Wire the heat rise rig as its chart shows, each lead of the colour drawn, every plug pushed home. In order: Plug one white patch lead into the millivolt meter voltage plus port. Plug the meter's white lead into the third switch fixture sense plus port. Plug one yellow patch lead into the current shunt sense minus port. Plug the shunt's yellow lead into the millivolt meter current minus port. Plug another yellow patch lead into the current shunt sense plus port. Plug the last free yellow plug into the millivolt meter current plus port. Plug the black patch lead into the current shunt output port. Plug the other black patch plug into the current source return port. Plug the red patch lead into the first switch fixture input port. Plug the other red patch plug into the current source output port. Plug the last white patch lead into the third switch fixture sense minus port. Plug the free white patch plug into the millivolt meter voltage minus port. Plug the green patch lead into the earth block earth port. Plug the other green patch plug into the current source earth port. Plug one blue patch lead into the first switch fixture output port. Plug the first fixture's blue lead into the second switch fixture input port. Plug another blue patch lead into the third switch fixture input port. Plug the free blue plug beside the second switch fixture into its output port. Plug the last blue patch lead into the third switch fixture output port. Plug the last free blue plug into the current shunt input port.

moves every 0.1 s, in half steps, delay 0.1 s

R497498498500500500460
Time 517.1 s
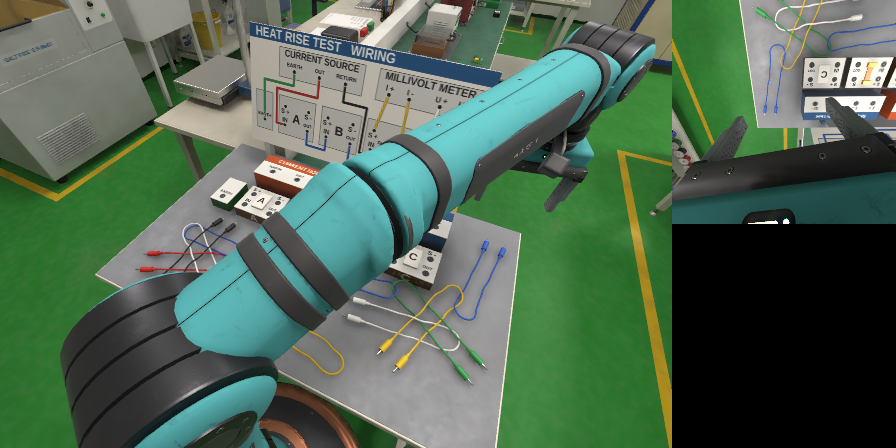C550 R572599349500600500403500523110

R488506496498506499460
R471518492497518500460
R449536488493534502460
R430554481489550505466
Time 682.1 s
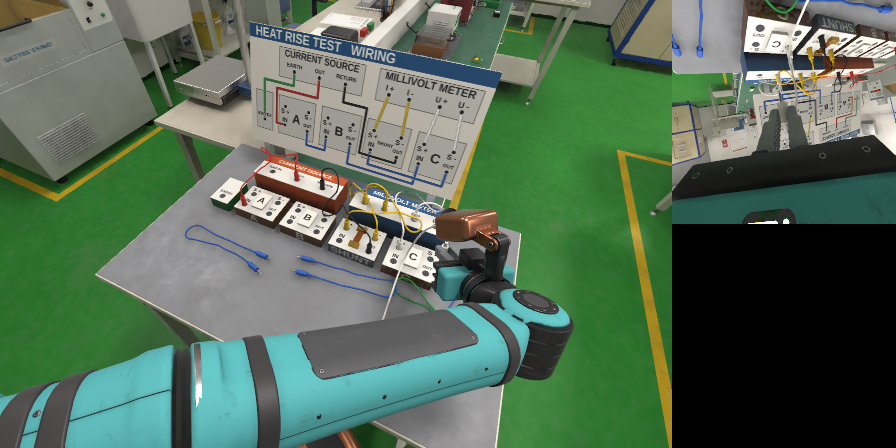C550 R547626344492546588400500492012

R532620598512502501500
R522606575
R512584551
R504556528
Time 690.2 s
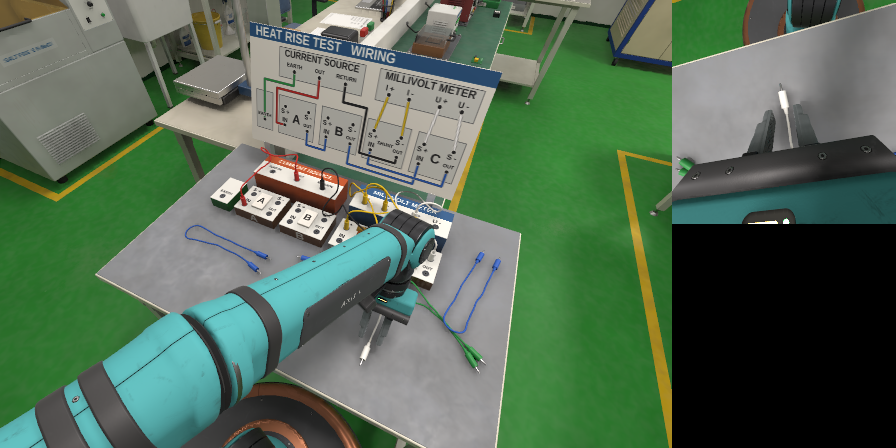C550 R512659311482591462410500544027

R491538481499500502500
R487548478
R488544479
R489530485
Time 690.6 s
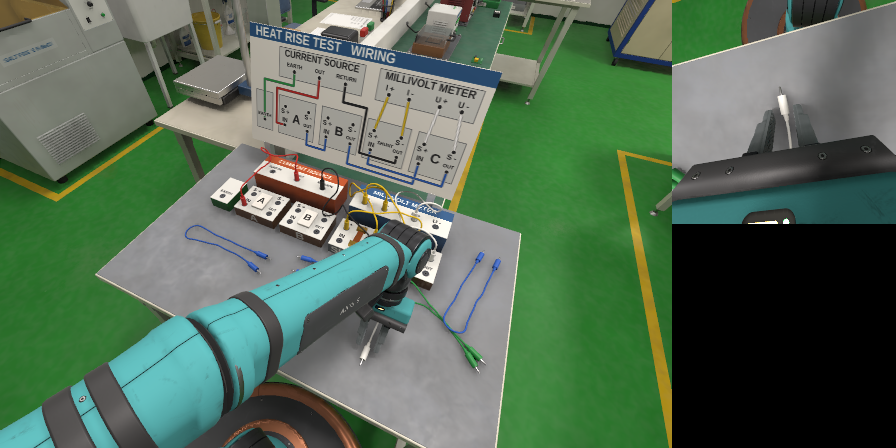C550 R511666308481590462410500544027

R493518490
R495508494
hold
hold
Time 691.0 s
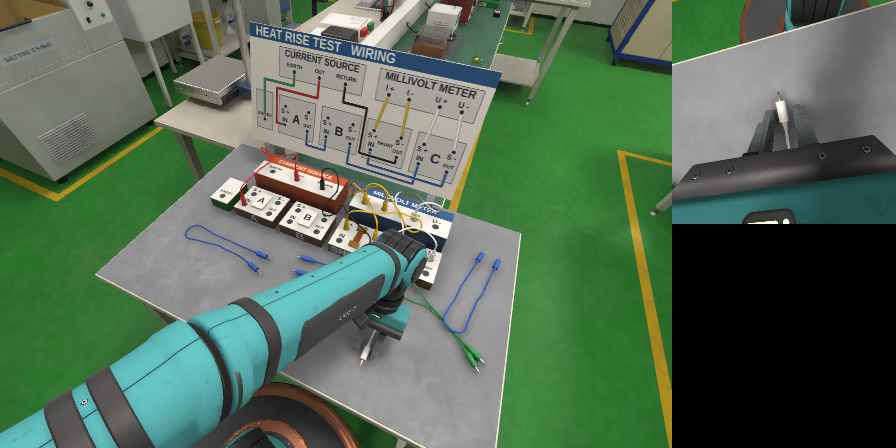C550 R510668307481590462410500544027

hold
hold
R500500497500500500473
hold
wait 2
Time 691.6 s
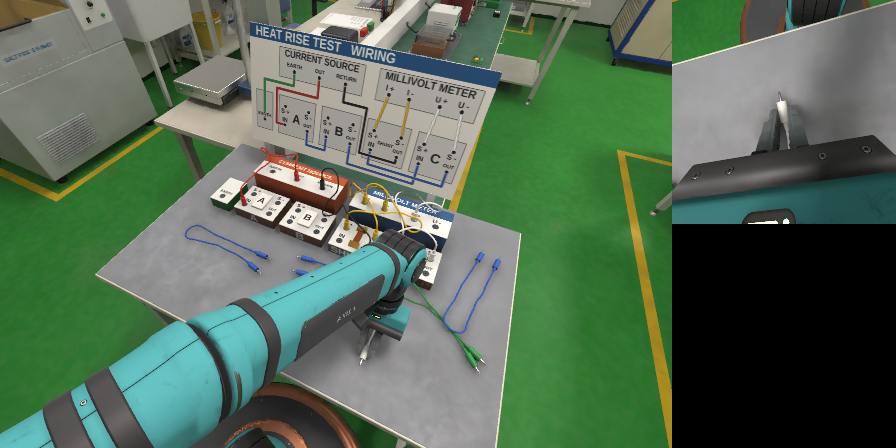C550 R510668307481590462410500544012

R498496499
R500476500501500498500
R502452501507500498500
R509426511523500489500
R515412521539498481500
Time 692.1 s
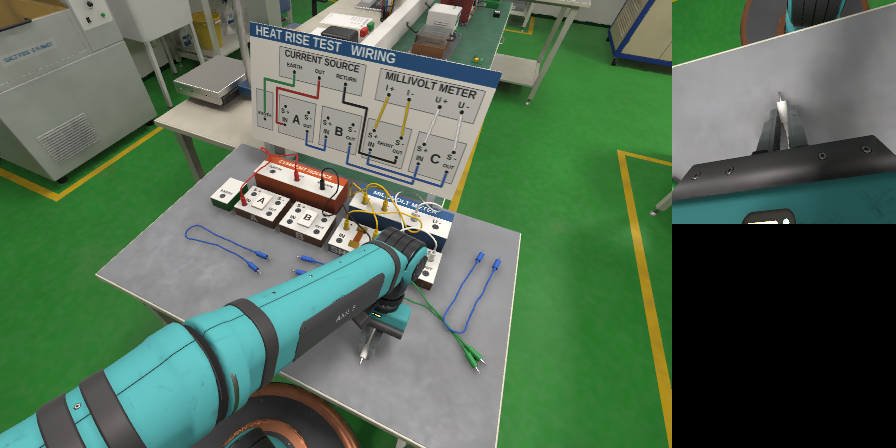C550 R510664307482591463410500544012

R520412530547498477500
R521424533544498477500
R517450525531500485500
hold
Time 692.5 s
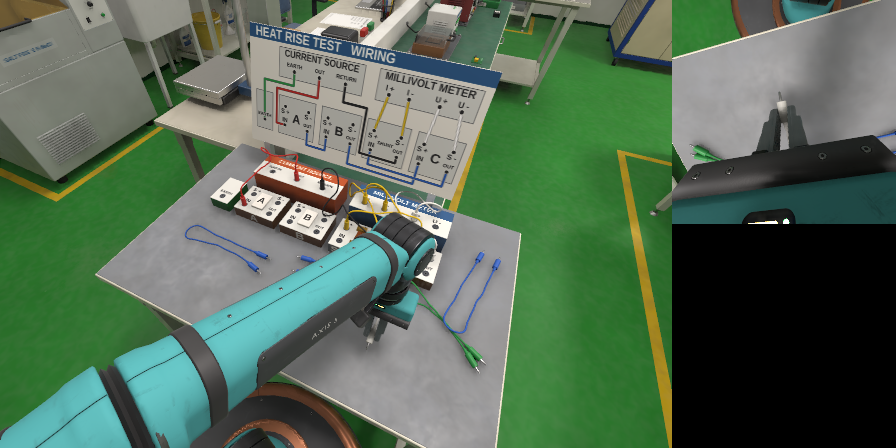C550 R513651312493599485410500543012

hold
hold
hold
R509478514518498493500
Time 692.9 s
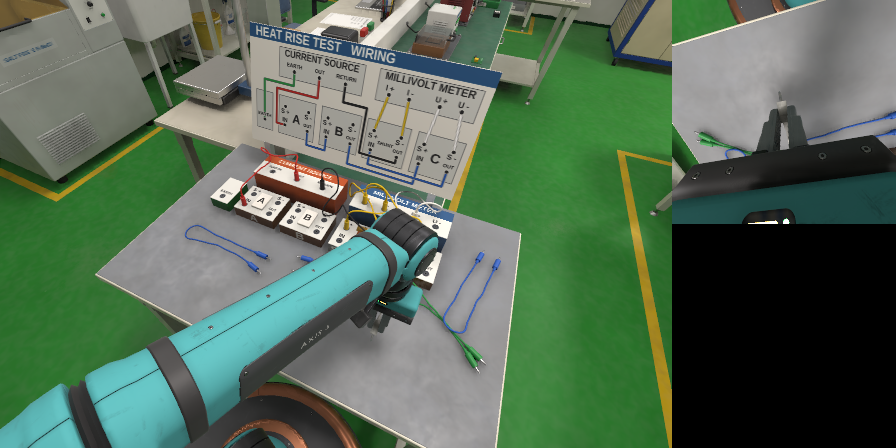C550 R514649313495599490410500543012

R521456533535498483500
R534436552552498476500
R543428563560498472500
R550426574566496471500
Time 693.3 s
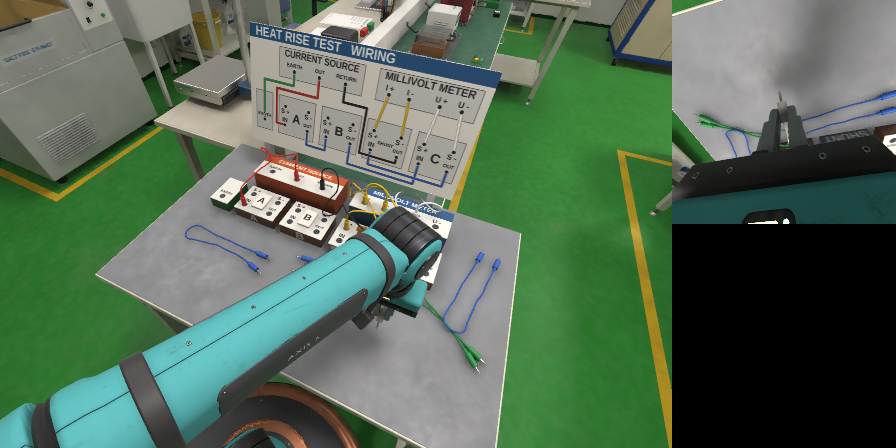C550 R519642320505599512409500542012

R554426579567496470500
R559428585568496468500
R564430592567496470500
R572434602568494471500
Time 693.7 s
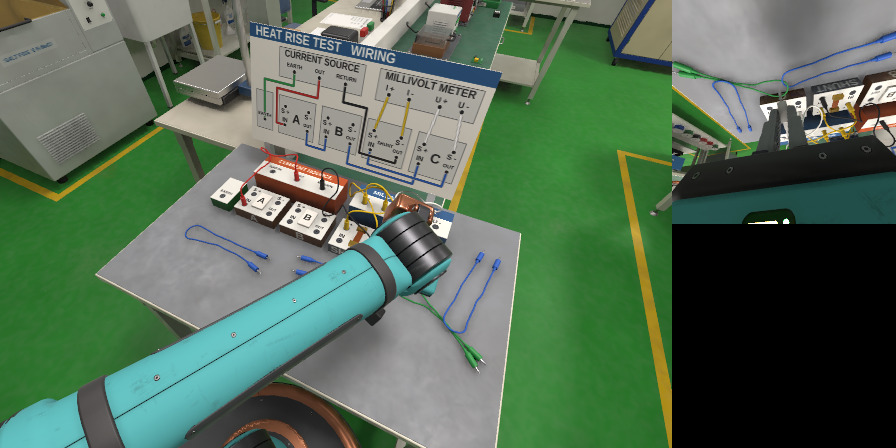C550 R526632332518589543408500540012

R579438609566492474500
R583448620562492476500
R586460627558492478500
R590484630549490481500
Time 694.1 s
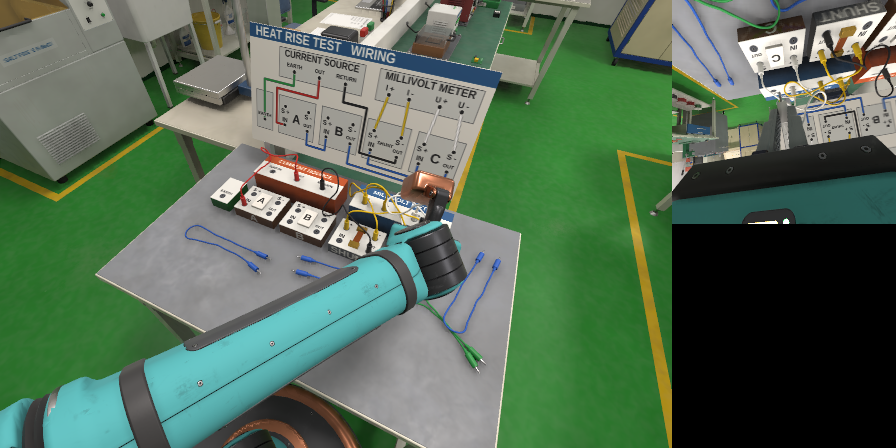C550 R540622353527562573406499535012

R590510630541490485500
R584548619533490489500
R570580601526490492500
R547592571
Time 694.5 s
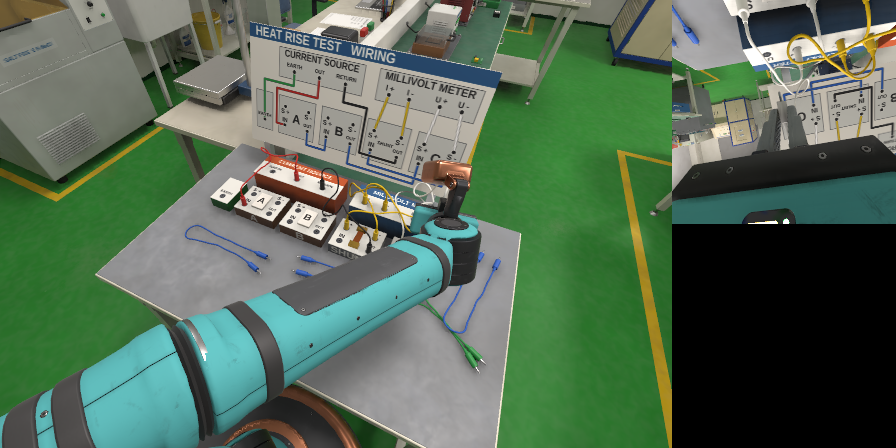C550 R554627372526545586404500529012

R527586544510496497500
R512564521
R504540508
hold
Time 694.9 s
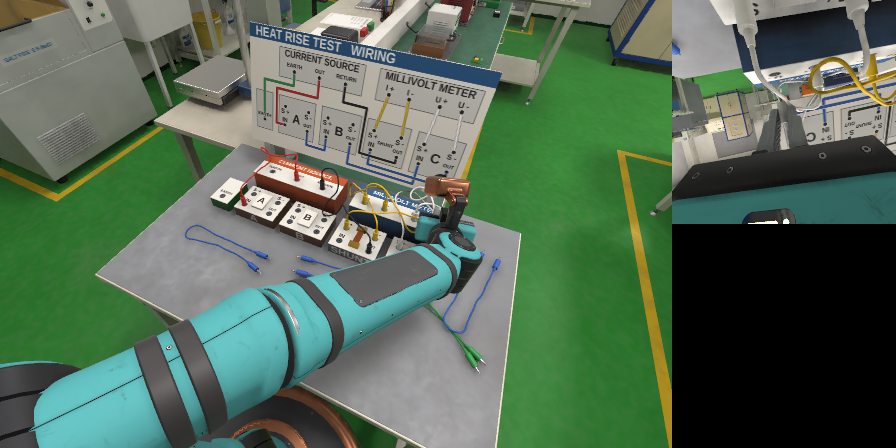C550 R558639378525541588404500527012

R500508500
hold
hold
hold
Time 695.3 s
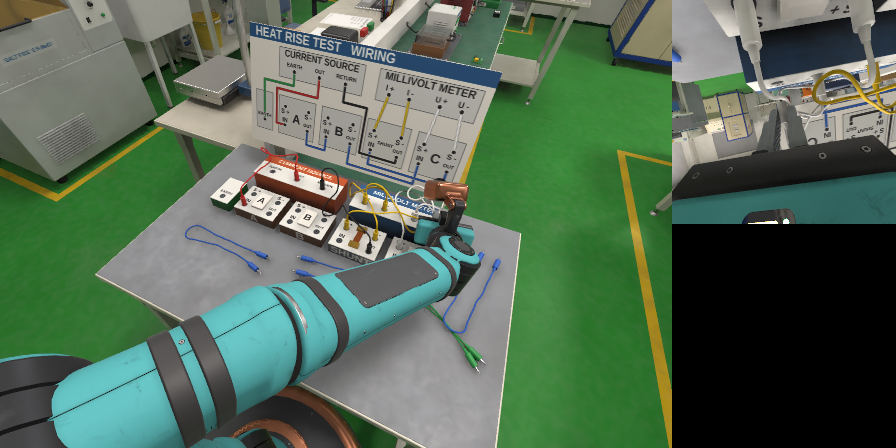C550 R558640378525541588404500527012

hold
R497508498
R497516498
R496520495
R498518496
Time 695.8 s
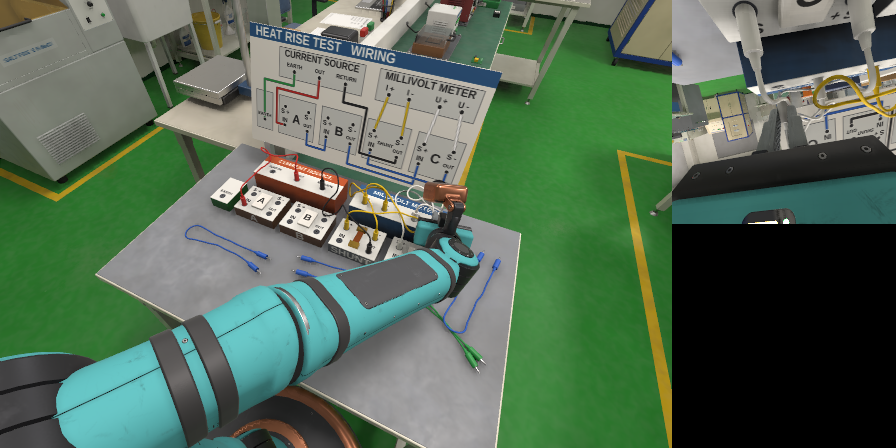C550 R558642378525541588404500527012

R498512496
R498508499
R498506499
R500506500
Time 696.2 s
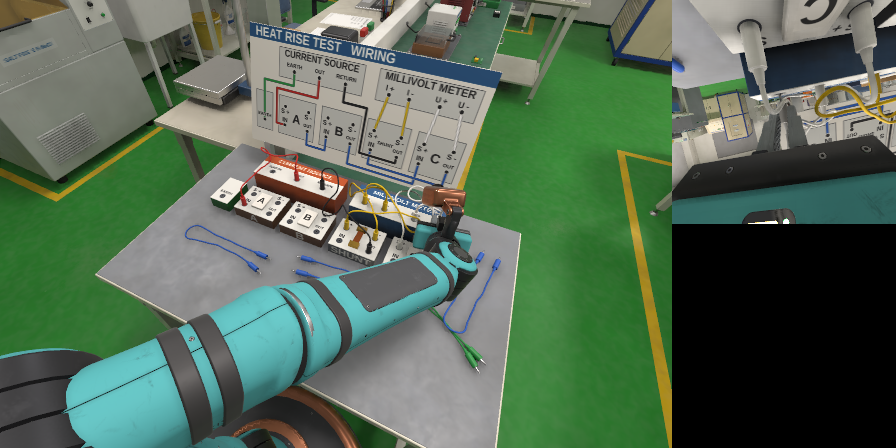C550 R558644378525541588404500527012

hold
R500504500
hold
hold
R500508500
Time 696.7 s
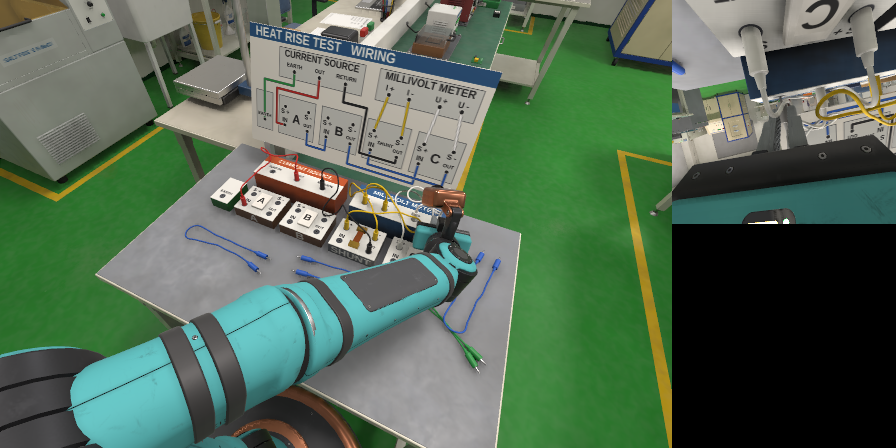C550 R558645378524541588404500527012

R500516500
R500522500
R498526499
hold
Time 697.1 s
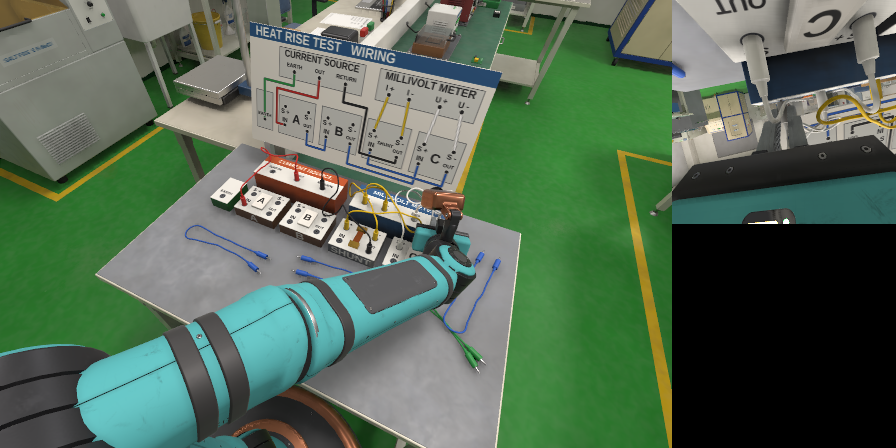C550 R558647378525540588404500527012

hold
R498508499
R498502499
R498500499
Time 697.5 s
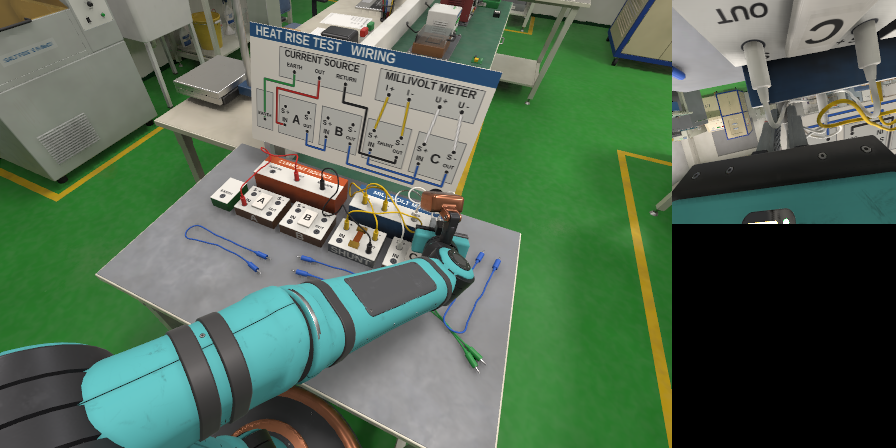C550 R558647378525540588404500527012

hold
hold
hold
R498500499500500500515
hold
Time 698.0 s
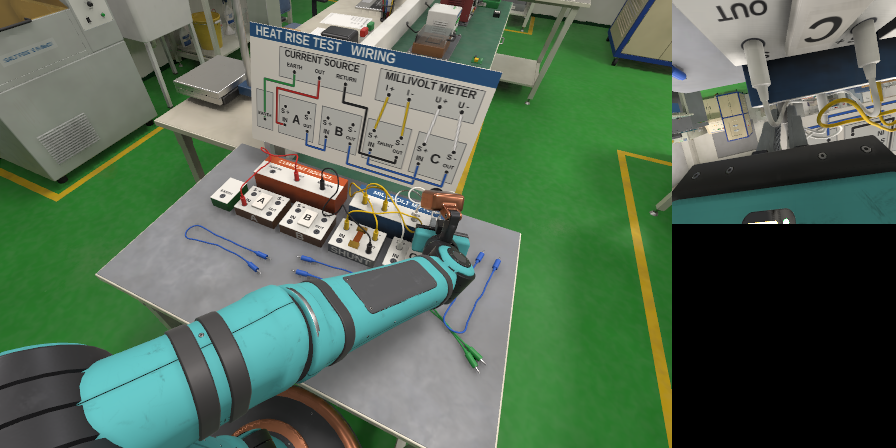C550 R558647378525541588404500527012

hold
R498496499
R495488486
R488476462
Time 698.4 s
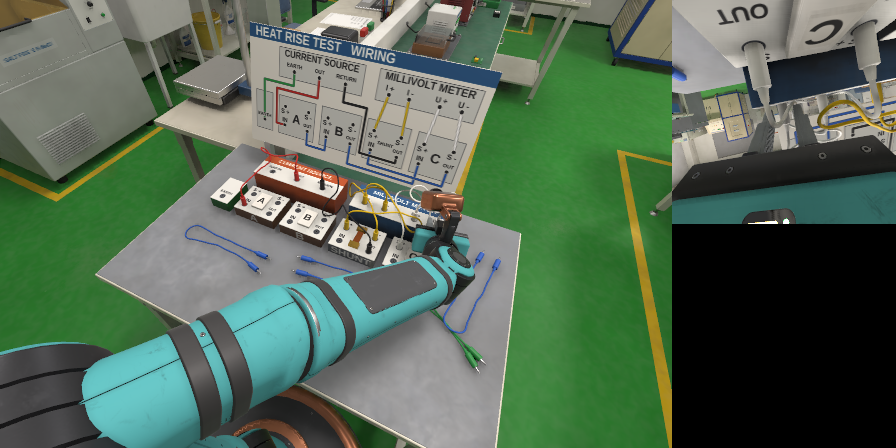C550 R558647378525541588404500527027

R479456427497500500500
R471438394494498501500
R470420392486492502500
R478408412472484504500
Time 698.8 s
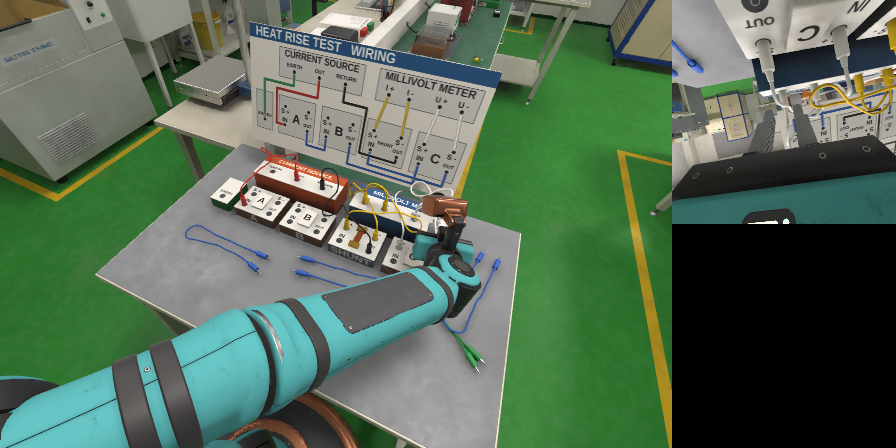C550 R555640367524542588404500527027

R487400436460476508500
R501398441447470508500
R511400431439466510500
R519418413432464505500
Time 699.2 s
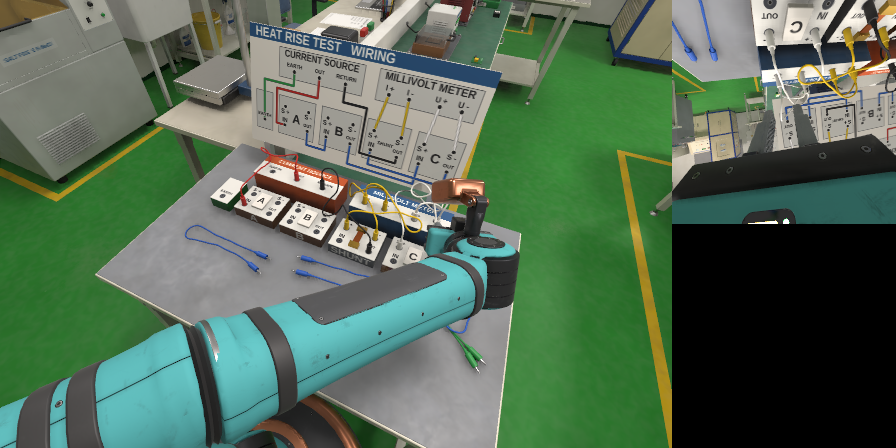C550 R553623354509564577401501511027

R525440402430462504500
R527470391430462498500
R529496390429460495500
R528522394430460491500
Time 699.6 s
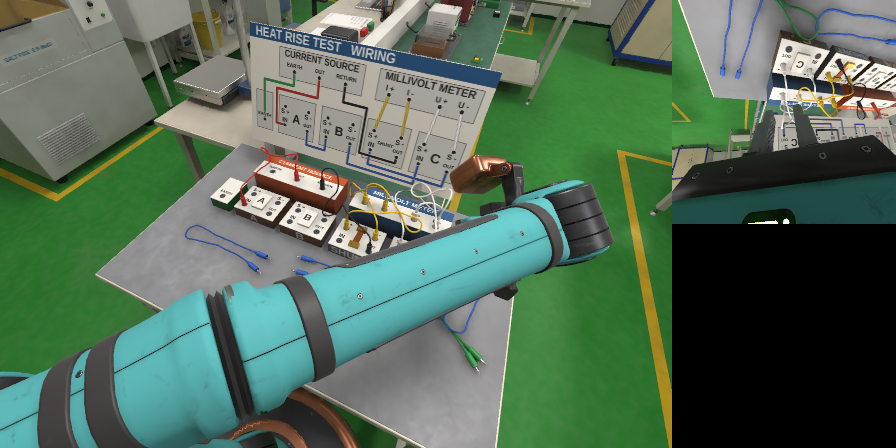C550 R557616338496588548401501489027

R526542400432460488500
R523560411433460483500
R519572420433460480500
R518586429433460476500
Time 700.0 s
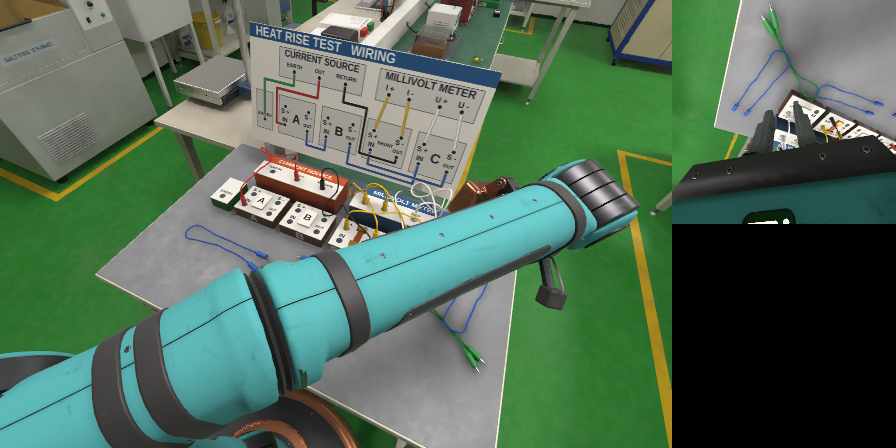C550 R561625323497599512405501468027

R514596436436460473500
R511610444438460470500
R507618450442462468500
R506616462454468471500
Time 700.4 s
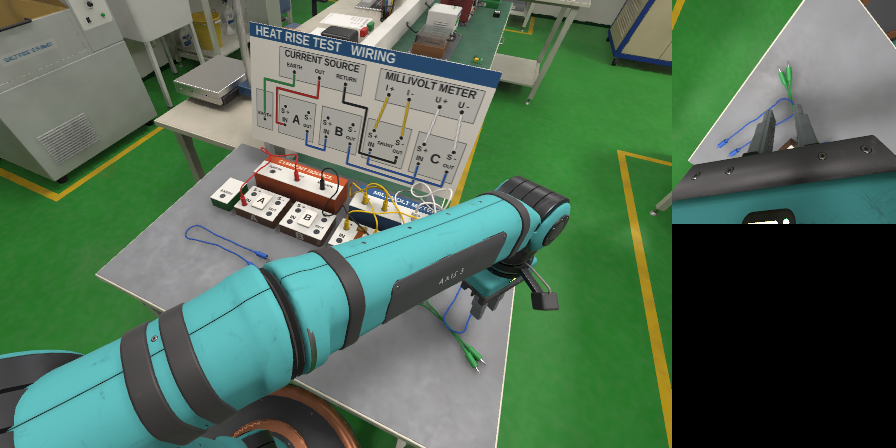C550 R563642313513597478414500448027

R504604474468476476500
R502582487482484487500
R502560494
R500536497
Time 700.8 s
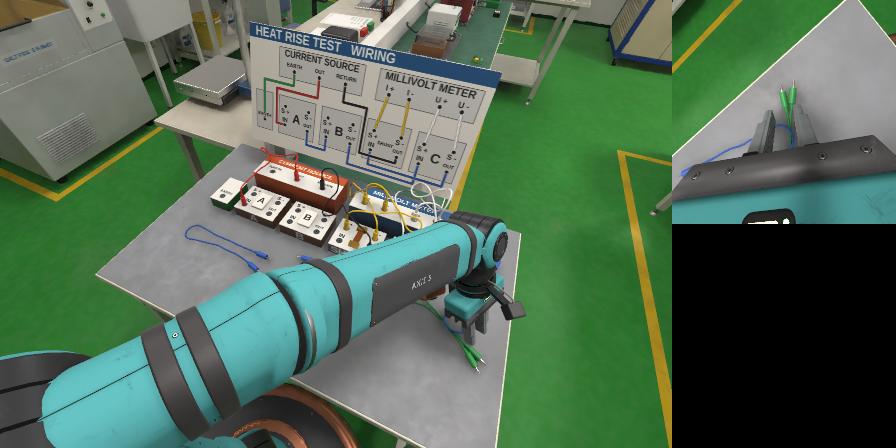C550 R564655310525591467420500440027

R500520500
R498508499
hold
hold
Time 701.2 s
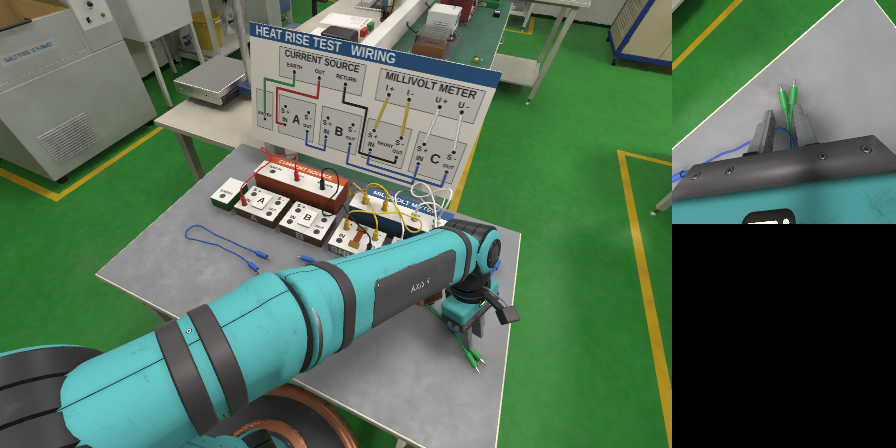C550 R564659310525591467421500439027

hold
R518502479500518500510
R536510457500534500500
R555520439500548500500
R557528432498550499500
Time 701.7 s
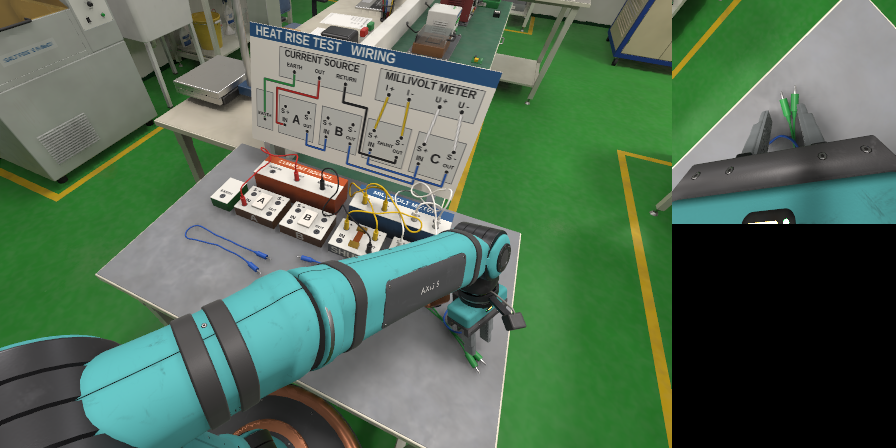C550 R568660306522591464415500448037

R542532449498538499500
R523532472
R507526490
R497518498
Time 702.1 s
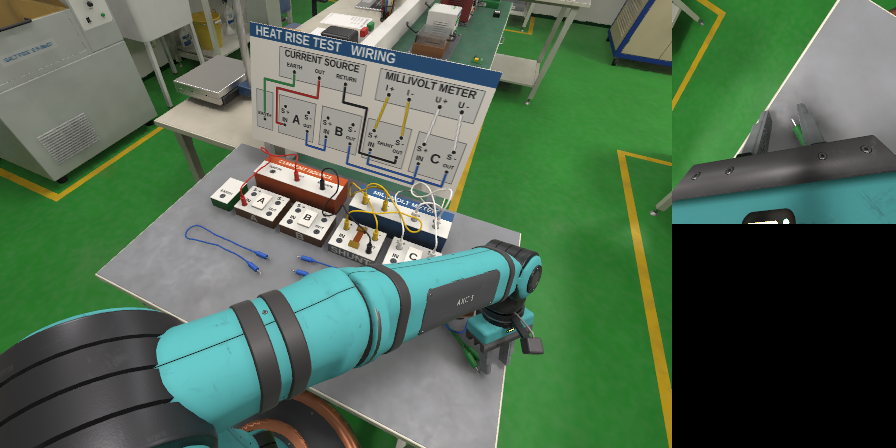C550 R574666299514591460406500466037

R488510496
R476504492
R462500487
R456496483
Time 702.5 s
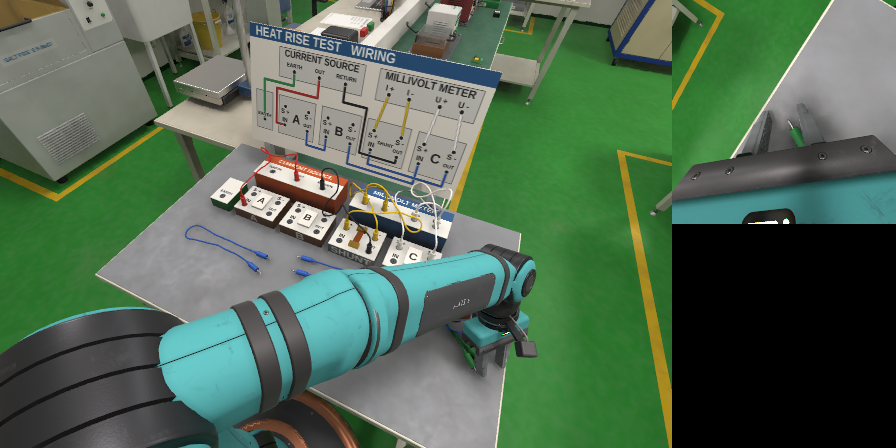C550 R572668298514591460406500466037

R463482486
R477466498500496500500
R479454532502476501500
R477450565502456501500
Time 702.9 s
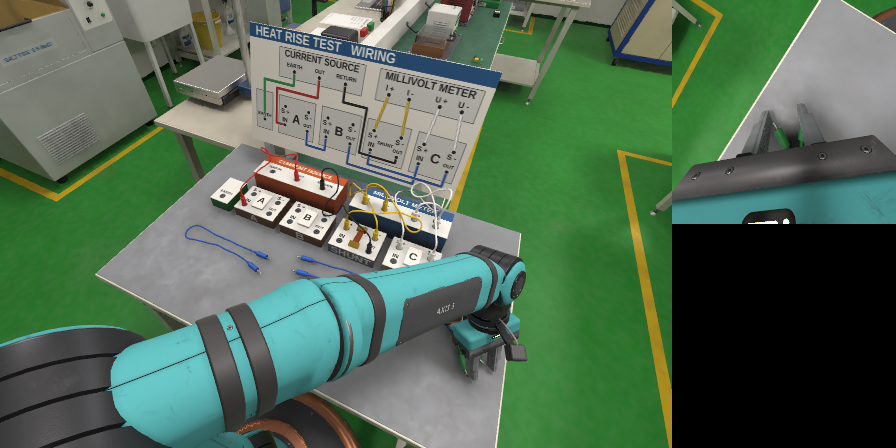C550 R567664298515591461407500463037

R473460574502450501500
R477476565500456500500
R486490539
R491496519501486498500
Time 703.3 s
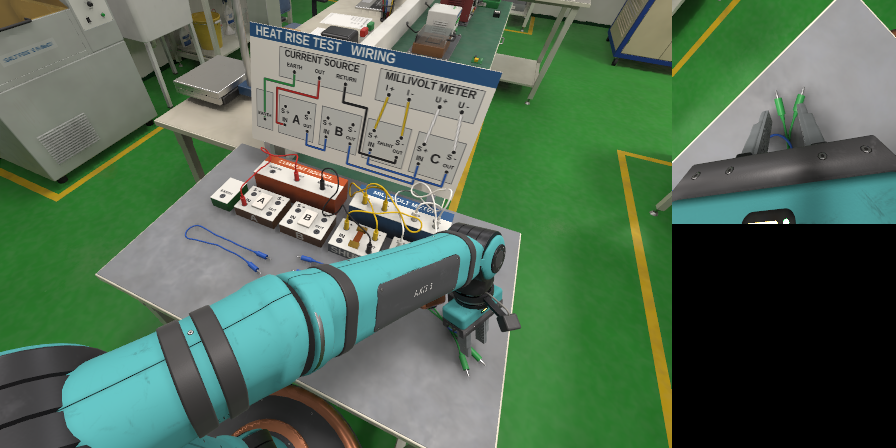C550 R564659308524591466419499441037

hold
hold
hold
hold
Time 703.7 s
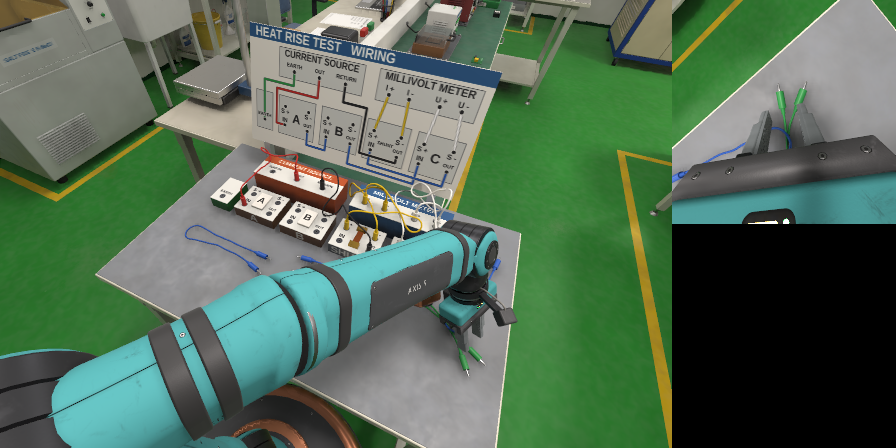C550 R563659309525591467420500439037

R506508495500502500481
R513520492500504500500
R516528492500506500500
R513530492
R508530489
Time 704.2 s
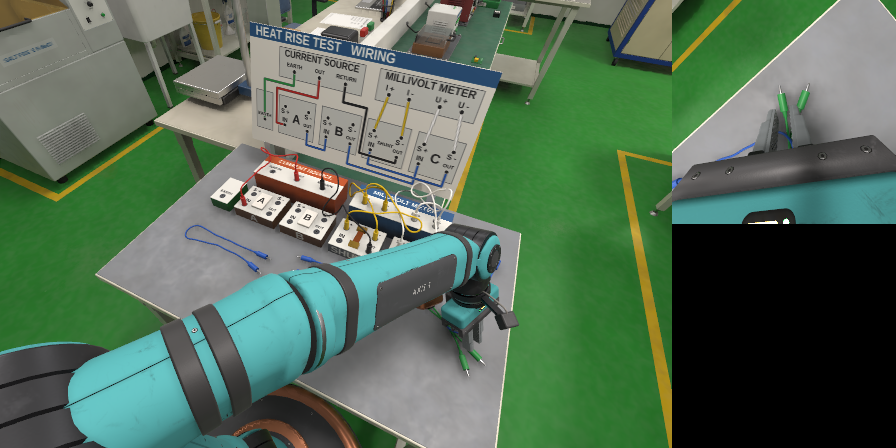C550 R565663308525591466419500441018

R506530485
R505524486
R505516489
hold
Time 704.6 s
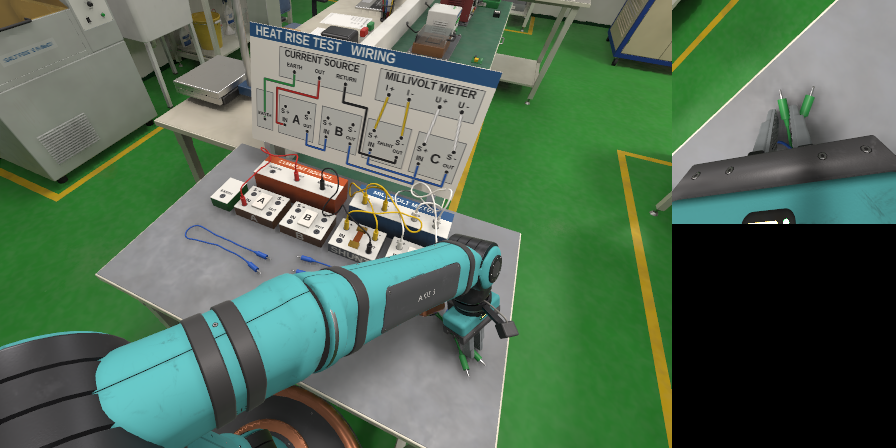C550 R567668307524591466419500442018

hold
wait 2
R498498499500500500483
hold
hold
